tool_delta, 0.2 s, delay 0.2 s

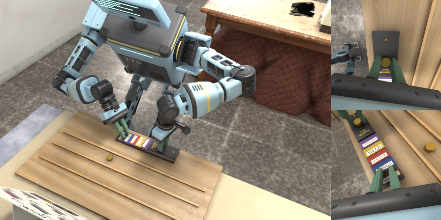R -94 933 873, 50 73 -46, -68 0 -73, 16. L 68 915 800, 0 100 0, -60 0 -80, 24. Camera 1723, 6 67 74, 100 -8 0

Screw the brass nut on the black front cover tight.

R495500505500498500501 L500500500500501600476
